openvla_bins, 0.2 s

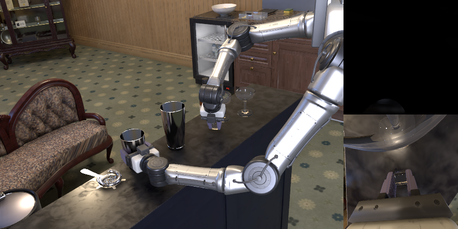R 183 41 1490, 19 69 70, 94 7 -32, 26. L -135 130 1279, -55 -33 77, -83 31 -46, 80. Base. Camera 734, -9 -89 -44

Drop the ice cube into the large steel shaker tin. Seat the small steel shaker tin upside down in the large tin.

127 110 118 128 128 128 59 128 123 125 128 128 128 190 128 128 128
